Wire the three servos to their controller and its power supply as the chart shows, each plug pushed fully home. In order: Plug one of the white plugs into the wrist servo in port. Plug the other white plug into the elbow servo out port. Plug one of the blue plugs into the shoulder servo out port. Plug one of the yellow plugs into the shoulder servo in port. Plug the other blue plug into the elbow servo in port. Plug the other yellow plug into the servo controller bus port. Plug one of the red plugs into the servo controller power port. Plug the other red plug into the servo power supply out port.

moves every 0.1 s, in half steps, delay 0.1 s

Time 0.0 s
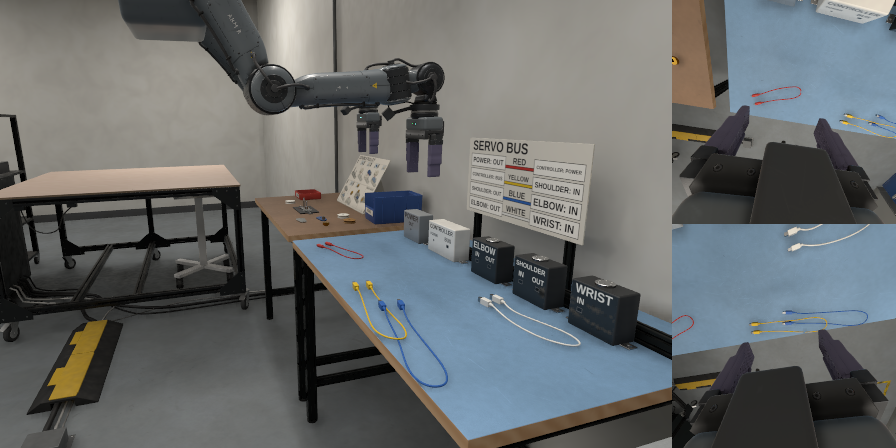C512 R550525520500600500531500405094e464477493 L525521641500600500531500405094e439469614

hold
B499499503
B498496509
B496492518
B494488528
B491485537
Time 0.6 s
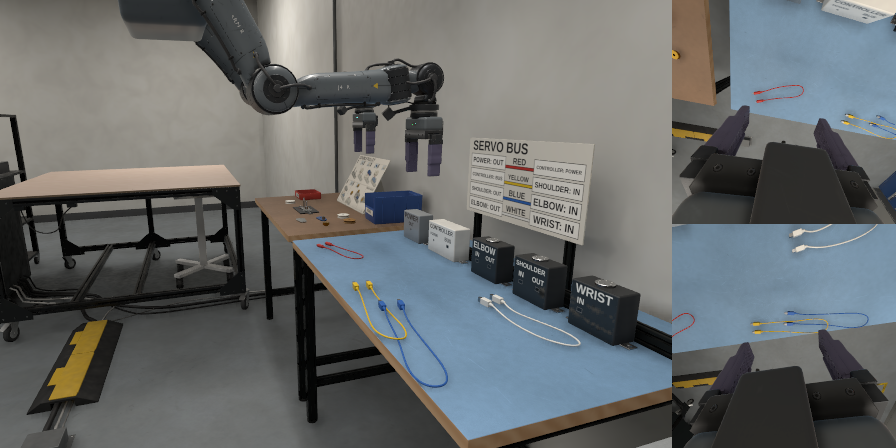C512 R550525524500600500534500406094e465477493 L521520643500600500535500406094e436469613

B490482545
B489478553
B487475559
B486473565
B485471570
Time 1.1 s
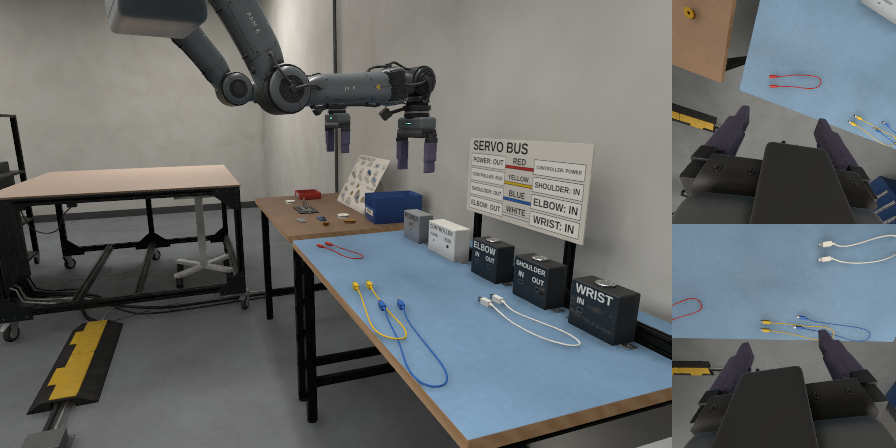C512 R548525540500600500552500415094e471477494 L496521652500600500552500415094e420469607

B484469574
B484467577
B484466579
B484466580
B483467580
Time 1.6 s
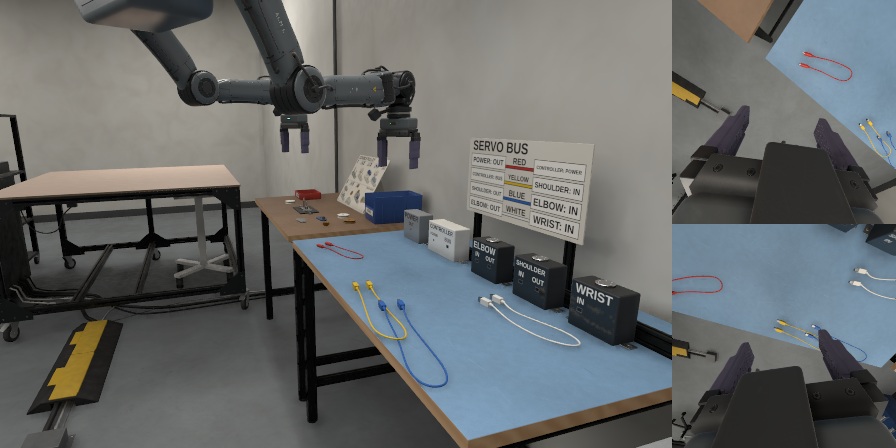C512 R540525564500600500575500434094e479477497 L457521656500600500575500434094e398469591

B484468578
B484469575
B485470572
B486471567
B487474561
